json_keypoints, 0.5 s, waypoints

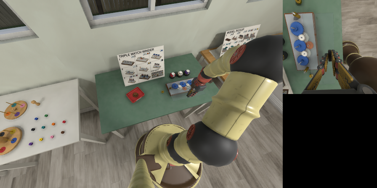R 411 -256 115, -1 0 -100, -99 -15 1, 12. Base. Camera 40 182 887, 47 -4 -88, -9 -100 0
{"arm": {"points": [411.6, -256.3, 235.2, 426.4, -254.2, 115.1, 395.2, -258.8, 115.3]}, "base": [0.0, 0.0, 0.000]}

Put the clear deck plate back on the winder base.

{"arm": {"points": [471.8, -266.9, 241.0, 485.7, -265.0, 121.0, 458.5, -269.2, 121.0]}}
